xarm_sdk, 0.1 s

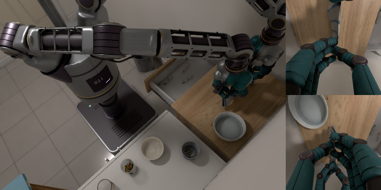R 737 425 303, 4 14 -99, -100 0 -4, 0, tips 0 -13 232, 37 2 232, 0 15 237, -37 -1 232. L 740 608 285, -1 -1 -100, -100 0 1, 0, tips 0 12 232, 37 0 232, 0 -15 237, -37 0 231. Camera 924 -135 1220, -46 22 -86, 65 74 -15
right.set_servo_cartesian([737.3, 425.2, 302.9, -177.9, 8.1, -89.7])
right.set_gripper_position(0)
right.move_thumb(0.0, -12.7, 231.5)
right.move_index(36.8, 2.1, 232.1)
right.move_middle(0.0, 14.6, 237.4)
right.move_ring(-36.8, -1.4, 232.0)
left.set_servo_cartesian([740.0, 608.1, 285.3, 179.6, -0.4, -90.1])
left.set_gripper_position(0)
left.move_thumb(0.0, 12.1, 232.1)
left.move_index(36.8, 0.1, 231.6)
left.move_middle(0.0, -14.9, 236.9)
left.move_ring(-36.8, 0.3, 231.5)

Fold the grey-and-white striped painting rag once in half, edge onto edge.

right.set_servo_cartesian([724.2, 426.7, 288.3, -178.6, 7.1, -89.8])
right.set_gripper_position(1)
right.move_thumb(0.0, -2.7, 226.5)
right.move_index(36.9, 2.9, 232.0)
right.move_middle(0.0, 0.6, 231.4)
right.move_ring(-36.9, -0.7, 232.0)
left.set_servo_cartesian([727.6, 609.3, 271.6, 180.2, -0.1, -90.1])
left.move_thumb(0.0, -1.8, 225.8)
left.move_index(36.9, 0.9, 231.1)
left.move_middle(0.0, 0.3, 231.2)
left.move_ring(-36.9, 0.8, 231.1)
